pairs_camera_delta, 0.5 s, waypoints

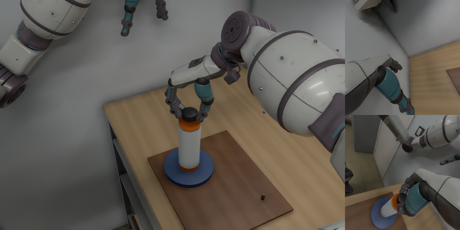R 42 -6 833, 2 76 65, -91 -25 32, 32, tips 21 30 154, 30 83 155, 6 83 154. L -79 -266 956, 2 75 66, -71 47 -52, 119, tips 21 13 152, 30 -130 154, 6 -130 154. Camera 767, -2 -75 -66

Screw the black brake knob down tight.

R: position x=-2 y=-1 z=+1 rotation rx=+0.9 ry=+24.0 rz=+21.1 grip=-18 thumb thumb_x=+3 thumb_y=+32 thumb_z=-11 index index_x=-1 index_y=-17 index_z=-6 middle middle_x=+1 middle_y=-6 middle_z=-3 | L: position x=-1 y=+0 z=+0
